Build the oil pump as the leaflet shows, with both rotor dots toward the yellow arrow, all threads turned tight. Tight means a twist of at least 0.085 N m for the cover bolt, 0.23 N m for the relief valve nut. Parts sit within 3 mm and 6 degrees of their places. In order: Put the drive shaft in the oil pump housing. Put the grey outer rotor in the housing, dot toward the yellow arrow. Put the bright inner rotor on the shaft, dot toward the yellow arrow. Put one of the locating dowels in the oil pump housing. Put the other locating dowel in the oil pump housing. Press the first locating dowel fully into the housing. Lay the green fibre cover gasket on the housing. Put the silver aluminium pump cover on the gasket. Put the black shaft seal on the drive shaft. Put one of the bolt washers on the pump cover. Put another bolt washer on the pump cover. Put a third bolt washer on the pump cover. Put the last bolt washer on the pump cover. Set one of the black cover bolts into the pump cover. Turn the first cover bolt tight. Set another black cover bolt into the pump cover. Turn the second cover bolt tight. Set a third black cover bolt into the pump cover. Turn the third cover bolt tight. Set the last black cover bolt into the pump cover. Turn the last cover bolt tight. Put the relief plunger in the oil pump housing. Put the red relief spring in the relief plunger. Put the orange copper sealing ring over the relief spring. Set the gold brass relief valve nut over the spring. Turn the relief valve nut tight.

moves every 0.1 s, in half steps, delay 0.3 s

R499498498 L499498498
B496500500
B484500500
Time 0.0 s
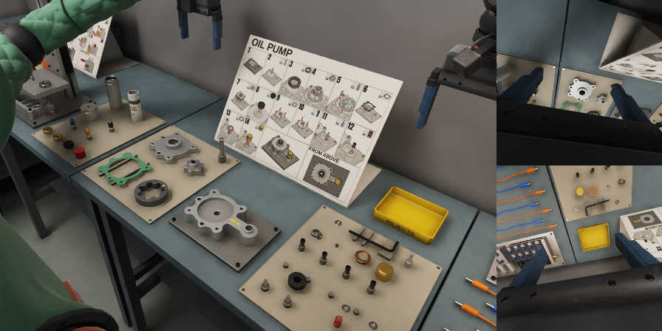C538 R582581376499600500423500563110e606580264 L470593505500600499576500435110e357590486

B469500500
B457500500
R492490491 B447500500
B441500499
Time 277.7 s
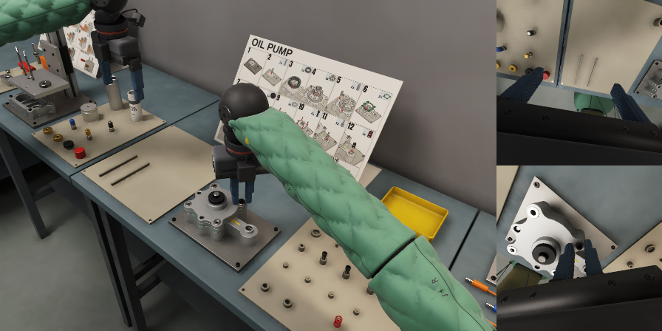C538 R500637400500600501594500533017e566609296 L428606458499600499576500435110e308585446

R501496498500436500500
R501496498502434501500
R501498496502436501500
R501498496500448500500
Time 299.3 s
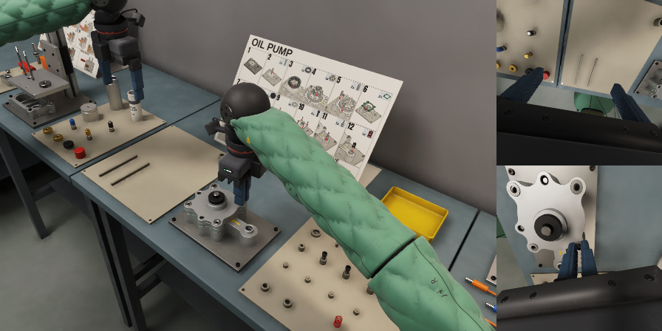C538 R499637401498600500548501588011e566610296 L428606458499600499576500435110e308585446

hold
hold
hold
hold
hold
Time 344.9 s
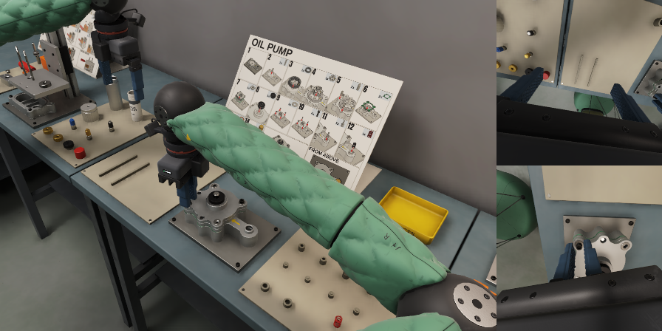C538 R471637399500600500530500596016e559602310 L428606458499600499576500435110e308585446

R501496498500500500500
hold
hold
R501498496
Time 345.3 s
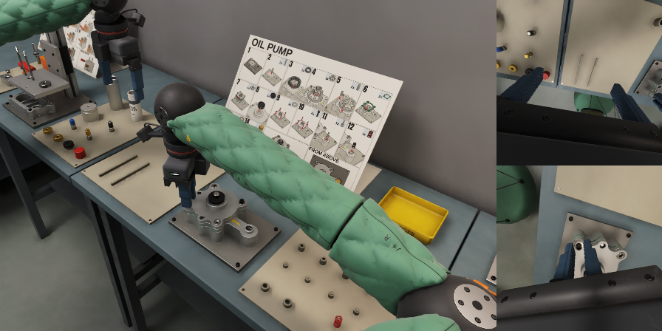C538 R471637399500600501517499598016e559602310 L428606458499600499576500435110e308585446

hold
hold
hold
R499496498500500500497
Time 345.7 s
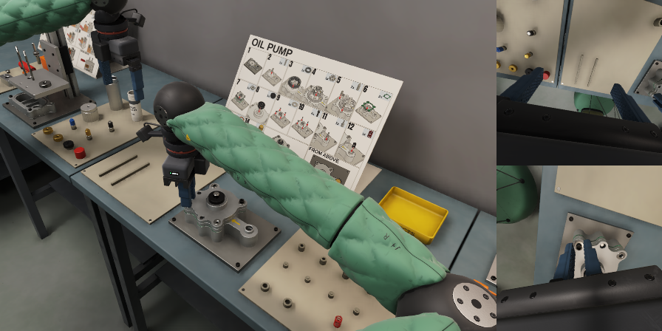C538 R471637399500600500518500598016e559602310 L428606458499600499576500435110e308585446

R499496498500500500497
hold
R501498498500500500497
R501498498500500500497
R501498498502500501497
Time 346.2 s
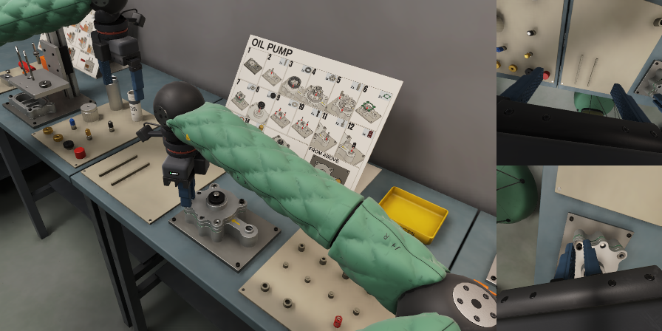C538 R471637399500600500518500598013e559602310 L428606458499600499576500435110e308585446

hold
R501498498500500500500
R501498498500500500497
hold
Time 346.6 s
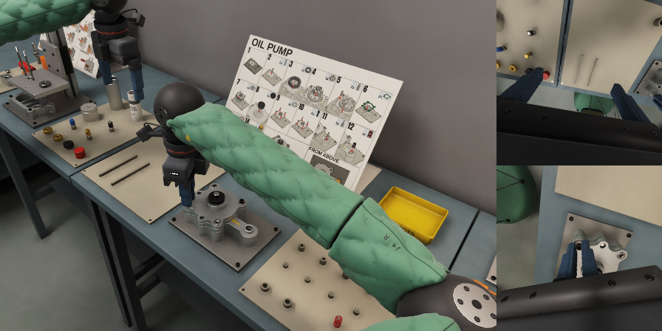C538 R471637399499600501518499598009e559602310 L428606458499600499576500435110e308585446

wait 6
R501496496
hold
hold
hold
R499496498
hold
hold
hold
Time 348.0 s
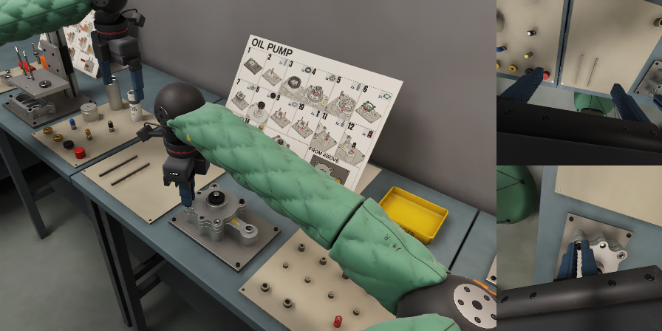C538 R471637399499600501518500598008e559602310 L428606458499600499576500435110e308585446

R499496496500504500500
R501496496500530500500
R501496496500560500500
R499496498500578500500
R499496498500584500500
R499496498500584500500
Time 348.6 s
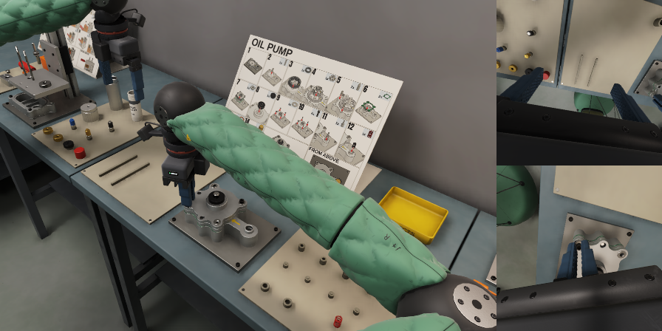C538 R471637399500600500531500595008e559602310 L428607458499600499576500435110e308585446

R501496498500584500500
R501498498500584500500
R501498496500584500500
R501498498500582500500
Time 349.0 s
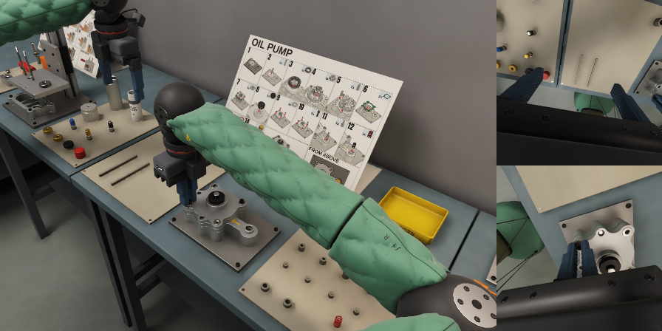C538 R472637399500600501579500562008e559602310 L428606458499600499576500435110e308585446

R501498498500584500500
R501498498500584500500
R501496496500582500500
R501496496500584500500
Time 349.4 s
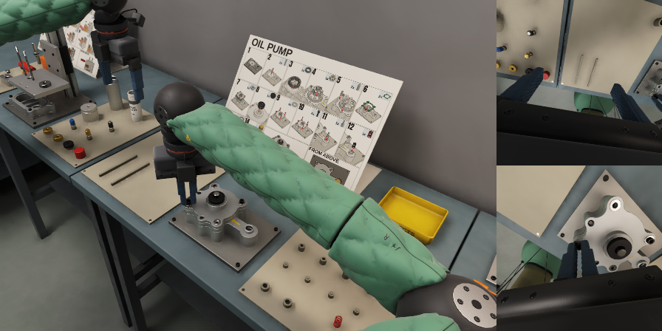C538 R473637398500600500600500506008e559602310 L428606458499600499576500435110e308585446

R501496496500584500500
R499496498500584500500
R499496498500582500500
R499496498500584500500
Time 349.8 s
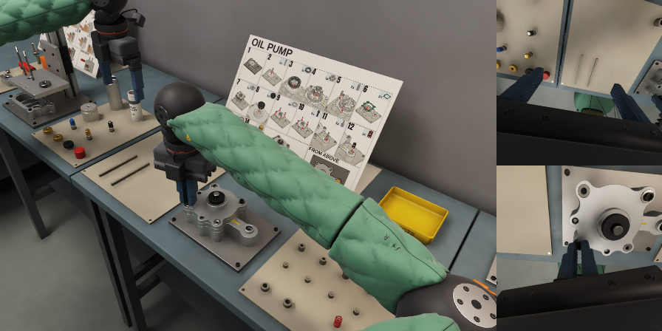C538 R473637398500600500586500449008e559602310 L428607458499600499576500435110e308585446

R499496498500584500500
R501496498500584500500
R501496498500584500500
R501496498500580500500
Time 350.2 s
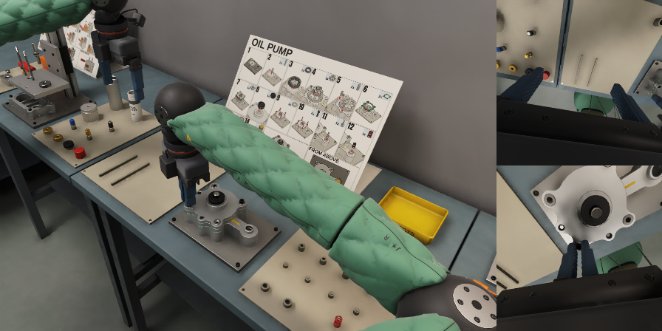C538 R473637397500600500543500410008e559602310 L428606458499600499576500435110e308585446

R501496498500552500500
R501496498500522500500
hold
hold
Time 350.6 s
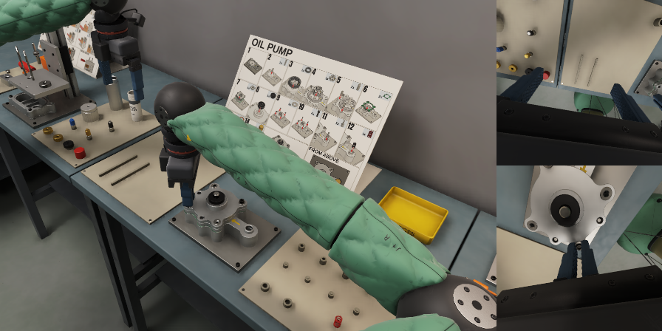C538 R472637397500600500487500401008e559602310 L428606458499600499576500435110e308585446

R501498498500500500508
hold
hold
hold
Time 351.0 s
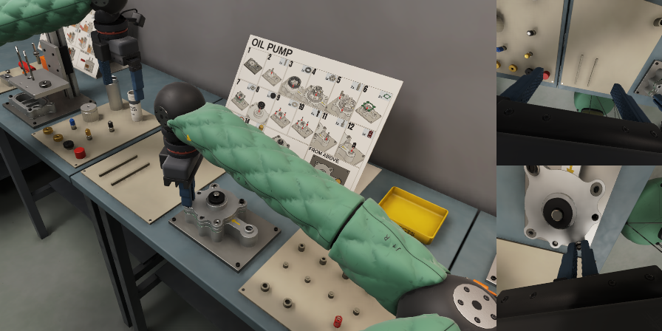C538 R472637397500600500482500402008e559602310 L428606458499600499576500435110e308585446

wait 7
R499496496500488500500
R499496496500464500500
R501496498500444500500
R501498498502436501500
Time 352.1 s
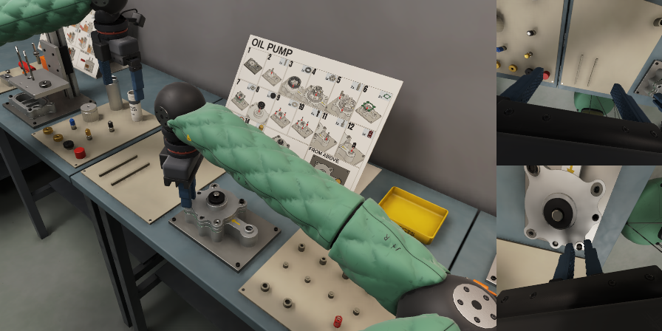C538 R472637397500600499483499401016e559602310 L428606458499600499576500435110e308585446

R499498498502436501500
R499498496500434500500
R499496498500436500500
R501496498500436500500
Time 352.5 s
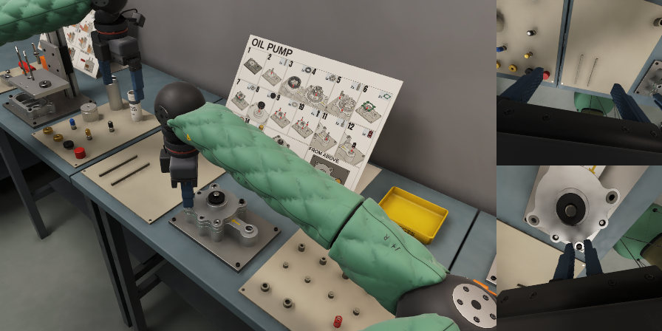C538 R472637397500600500521500402016e559603309 L428606458499600499576500435110e308585446

R501496498500434500500
R501498498500436500500
R501498498500436500500
R501498498502436501500
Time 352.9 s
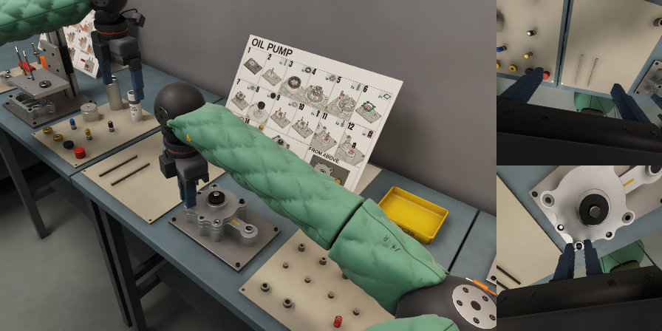C538 R473637397500600500563500423016e559603310 L428606458499600499576500435110e308585446

R501496498502436501500
R501496496500436500500
R499496496500436500500
R499498498500434500500
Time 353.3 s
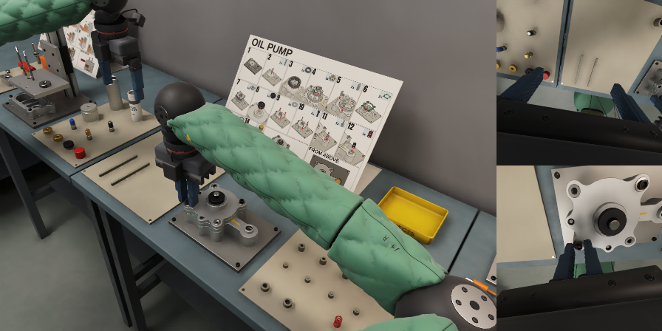C538 R473637398500600500591500459016e559603310 L428606458499600499576500435110e308585446

R501498498500436500500
R501498498500436500500
R501496498502436501500
R501496498502436501500
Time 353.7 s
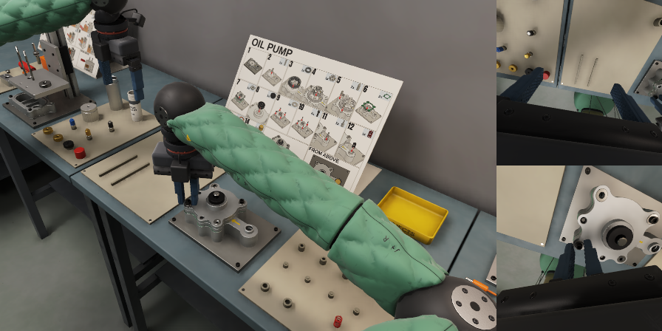C538 R473637398500600500600500504016e559603310 L428606458499600499576500435110e308585446

R501496498500436500500
R499498496500434500500
R499498496500436500500
R501498496500434500500
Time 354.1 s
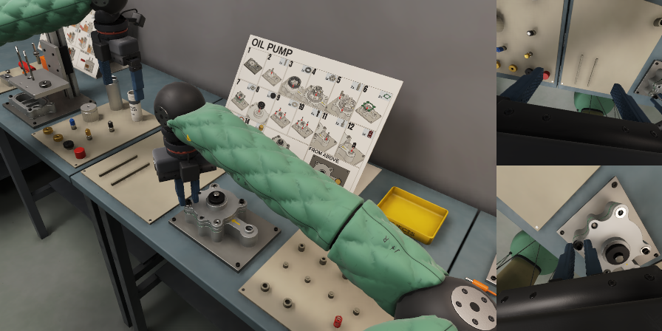C538 R472637399500600501587500549016e559604310 L428606458499600499576500435110e308585446

R501496498500436500500
R501496498500436500500
R499496498500436500500
R499498498502448501500
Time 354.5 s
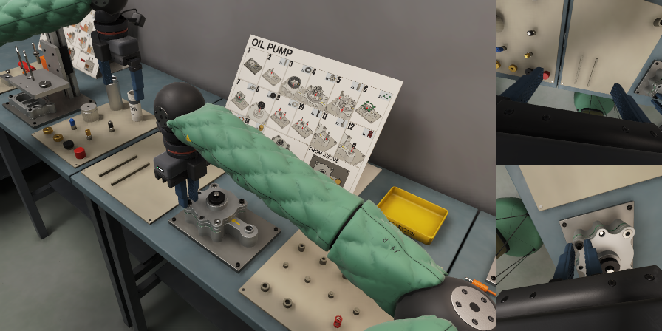C538 R472637399500600500556500583016e559604310 L428606458499600499576500435110e308585446

R501498498502470501500
hold
hold
hold
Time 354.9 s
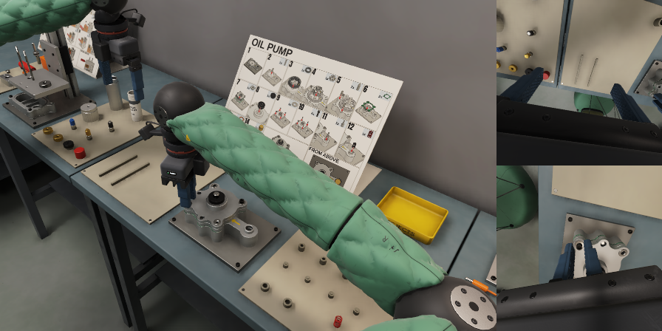C538 R471637399500600501519499598016e559604310 L428606458499600499576500435110e308585446

R499496498
hold
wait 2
R501498498500500500497
R501498498500500500497
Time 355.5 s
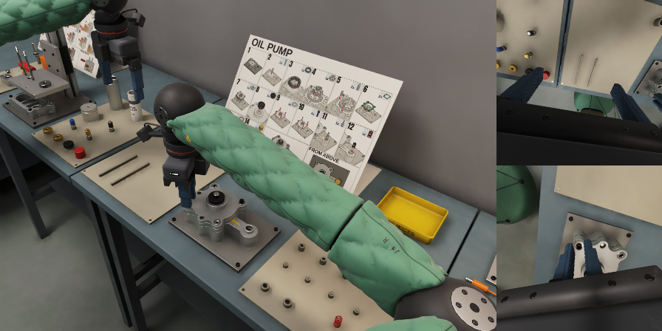C538 R471637399500600501518499598016e559604310 L428606458499600499576500435110e308585446

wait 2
R499496496500500500497
hold
R501498498500500500497
R501498498
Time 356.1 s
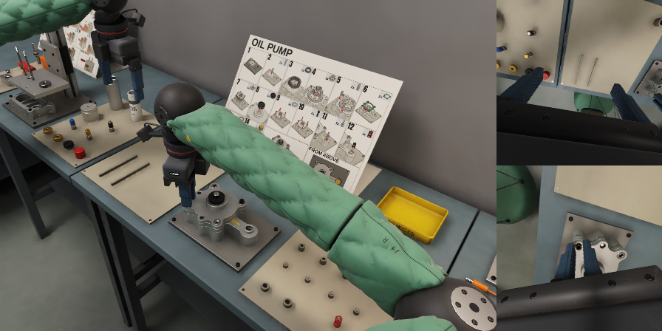C538 R471637399500600500518500598010e559604310 L428606458499600499576500435110e308585446

hold
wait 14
R501498498500508500500
R501498498500528500500
R501498498500542500500
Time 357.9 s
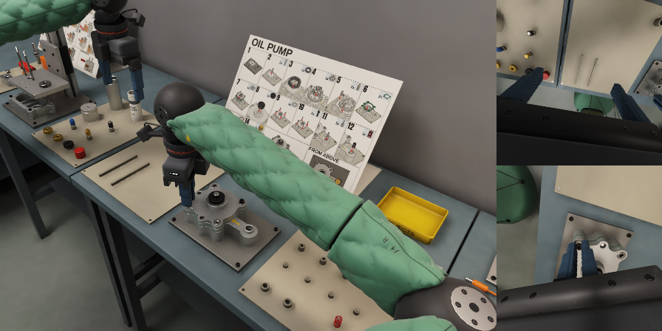C538 R471637399500600500518500598009e559604310 L428606458499600499576500435110e308585446

R499496498500548500500
R499496498500550500500
R499496498500548500500
R499496498500540500500
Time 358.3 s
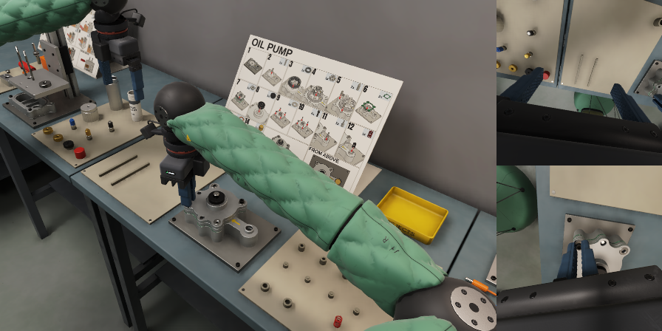C538 R472637399500600500538500593009e559604310 L428606458499600499576500435110e308585446

R501496498500522500500
hold
hold
R499496498502500501507
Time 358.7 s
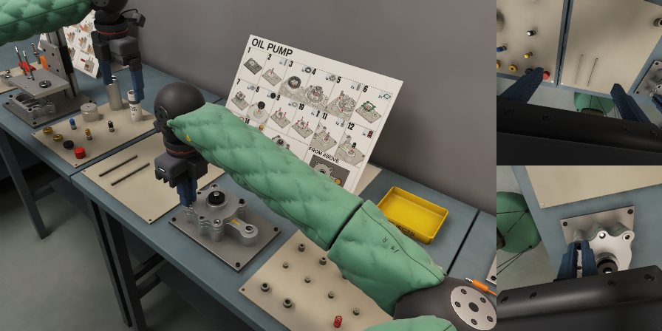C538 R472637399500600500564500577009e559604310 L428606458499600499576500435110e308585446

hold
hold
hold
hold
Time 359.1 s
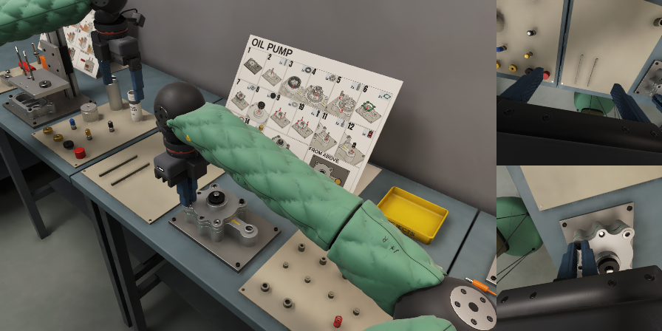C538 R472637399500600501565500576016e559604310 L428606458499600499576500435110e308585446

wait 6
R501498498500498500500
R503500497498496499500e499488502
Re499486502
R501496498
hold
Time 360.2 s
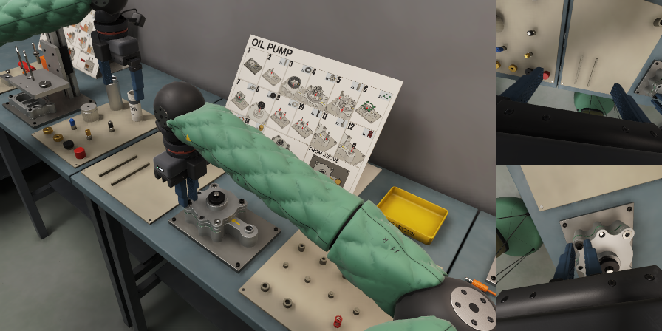C538 R472637399500600500564500577016e559603310 L428606458499600499576500435110e308585446

hold
R501498498502500499497
R501498498502500499497
R499498496500500500500
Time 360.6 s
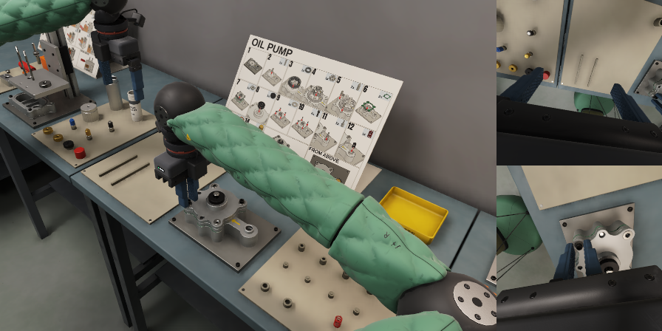C538 R472637399500600500563500577016e559601310 L428607458499600499576500435110e308585446

R499496496499500502497
R501496498500500500500
R501496498500500500497
hold
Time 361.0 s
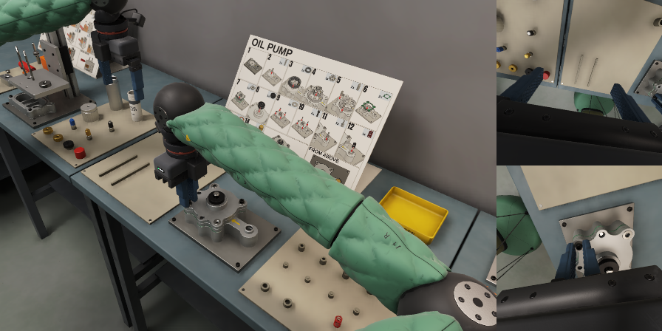C538 R472637399500600500563500577010e559602310 L428606458499600499576500435110e308585446

hold
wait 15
R499498498500506500500
R499498498500518500500
R499498498500528500500
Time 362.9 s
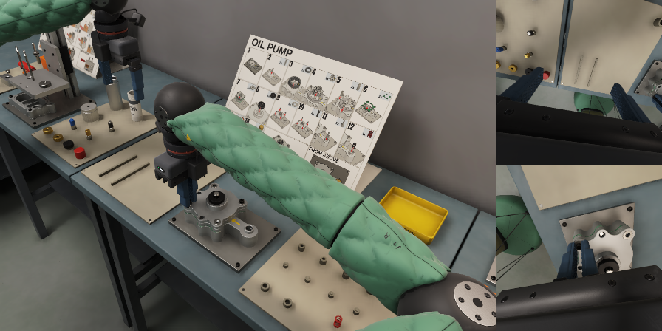C538 R472637399500600500563500577009e559602310 L428606458499600499576500435110e308585446

R501496498502534501500
R501496496502534501500
R501496496501532498500
R501496496501532498500
